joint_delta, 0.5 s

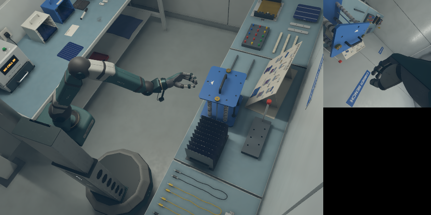R joints 58 33 109 -53 -90, 399 -608 444, -9 -100 0, 100 -9 0, 10, tips 15 35 124, 24 59 126, 6 60 125. Torso joints 775. Base. Camera -349 -910 1564, 43 31 -85, 35 -92 -16

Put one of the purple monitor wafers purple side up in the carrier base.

R500504499496500499i500499499m500501500 T447 B500500500
